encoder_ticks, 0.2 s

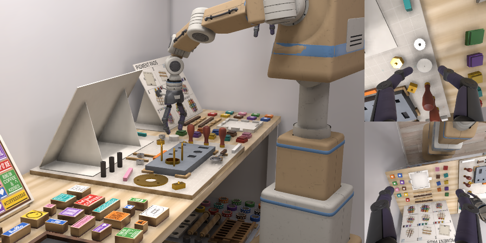R joints 132 30 -93 124 -84 40 96, 287 -197 401, 0 0 -100, 0 100 0, 126, tips 0 -74 146, 0 74 147. L joints 80 -6 -123 37 -61 18 -133, 475 141 59, 0 0 -100, -6 -100 0, 52, tips 0 35 146, 0 -34 146. Torso joints 599. Base. Camera -598 1701 540, 54 -81 -23, -83 -56 1
3554,2386,990,3461,1097,2504,3139,126,0,-74,146,0,74,147,2957,1979,648,2465,1350,2254,535,52,0,35,146,0,-34,146,599,0,0,2048

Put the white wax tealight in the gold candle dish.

3554,2386,990,3461,1097,2504,3139,126,0,-74,146,0,74,147,2958,1983,650,2471,1350,2250,536,52,0,35,146,0,-33,146,599,0,0,2048
